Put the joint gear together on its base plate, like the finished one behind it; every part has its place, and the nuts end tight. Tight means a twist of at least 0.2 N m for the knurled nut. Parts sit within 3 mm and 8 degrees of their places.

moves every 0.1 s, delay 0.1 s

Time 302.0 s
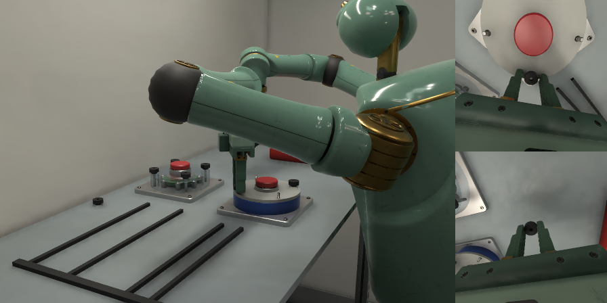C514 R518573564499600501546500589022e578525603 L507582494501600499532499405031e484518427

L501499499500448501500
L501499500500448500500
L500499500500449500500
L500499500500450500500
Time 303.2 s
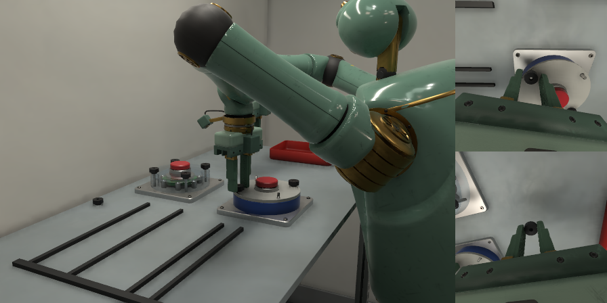C514 R518573564499600501546500589022e578524603 L507582494500600499548501588031e493500429

L500499500500458500500e501499500
L501499500500467500500
L501499500500481500500
hold
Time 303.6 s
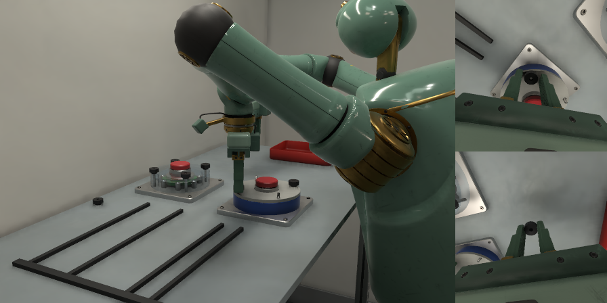C514 R518573564499600501546500589022e578525603 L507582495500600499494501600031e494499429

L500500499500499500500
L500499499500500500469
hold
L501499499
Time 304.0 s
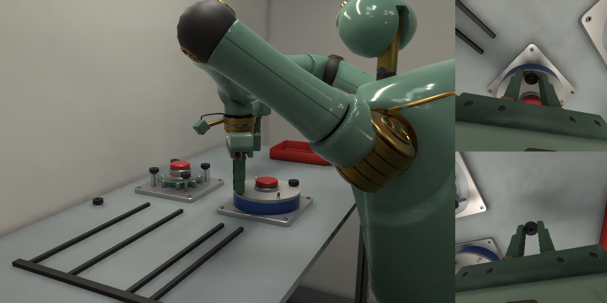C514 R518573564499600501546500589022e578525603 L507582495500600499491501600023e494499429

hold
L501499500500502500500
L501499500500513500500
L501499500500526500500
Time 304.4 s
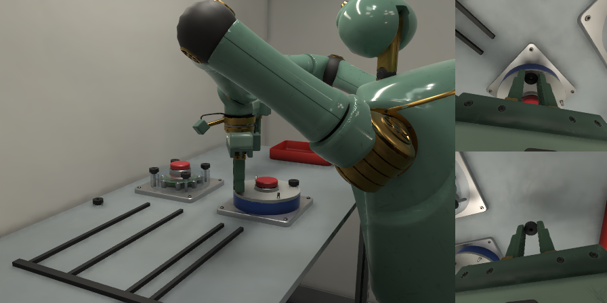C514 R518573564499600501546500589022e578525603 L507582495500600499499501600023e493499429

L501499500500538500500
L501499499500547500500
L501499499500551499500
L501499499500551499500
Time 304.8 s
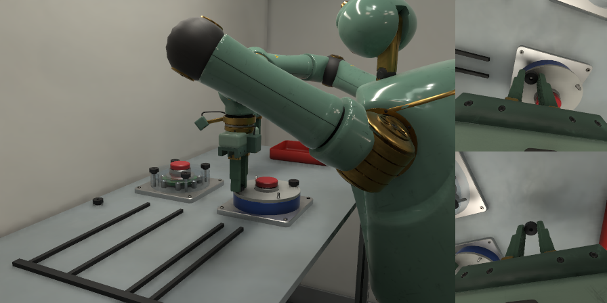C514 R518573564499600501546500589022e578525603 L507582494499600499559501581023e489507428

L501499499500552499500
L501499500500552500500
L501499500500551500500
L501499499500551499500
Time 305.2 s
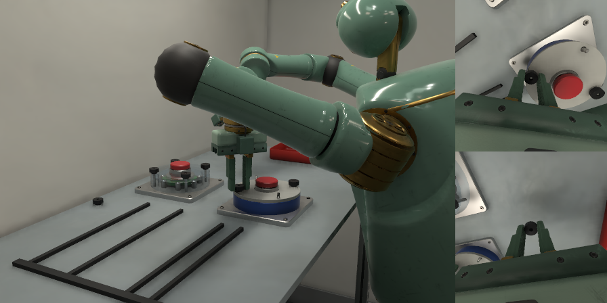C514 R518573564499600501546500589022e578525603 L507582494499600499599501517023e485516427

L501499500500552499500
L501499500500552499500
L501500500500551499500
L501500500500551499500
